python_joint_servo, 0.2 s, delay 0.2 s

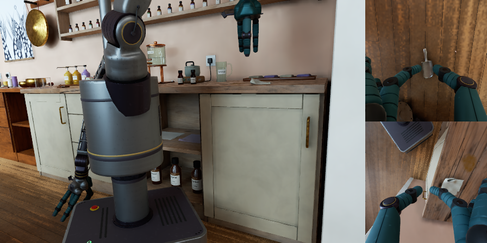R joints -23 25 -3 99 -19 65 -29, 616 -51 1074, -1 0 -100, 52 86 0, 21, tips 0 -26 232, 37 163 208, 0 23 235, -37 156 213. L joints 112 102 -14 71 155 27 -32, -336 502 123, -17 14 -97, 69 72 -2, 34, tips 0 36 231, 37 -162 208, 0 -27 233, -37 -159 211. Torso joints 12. Camera -14 -1203 992, 24 95 -20, 97 -25 -5
right.servo_j([-0.401, 0.433, -0.045, 1.736, -0.333, 1.126, -0.501])
right.gripper.move(0.021)
right.move_thumb(0.000, -0.026, 0.232)
right.move_index(0.037, 0.163, 0.208)
right.move_middle(0.000, 0.023, 0.235)
right.move_ring(-0.037, 0.156, 0.213)
left.servo_j([1.955, 1.778, -0.238, 1.247, 2.700, 0.464, -0.557])
left.gripper.move(0.034)
left.move_thumb(0.000, 0.036, 0.231)
left.move_index(0.037, -0.162, 0.208)
left.move_middle(0.000, -0.027, 0.233)
left.move_ring(-0.037, -0.159, 0.211)
torso.move(0.012)

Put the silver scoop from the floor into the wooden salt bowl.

right.move_thumb(0.000, -0.027, 0.232)
right.move_index(0.037, 0.165, 0.207)
right.move_middle(0.000, 0.024, 0.235)
right.move_ring(-0.037, 0.164, 0.206)
left.servo_j([1.999, 1.841, -0.212, 1.102, 2.657, 0.395, -0.424])
left.gripper.move(0.029)
left.move_thumb(0.000, 0.033, 0.231)
left.move_index(0.037, -0.163, 0.208)
left.move_ring(-0.037, -0.164, 0.207)
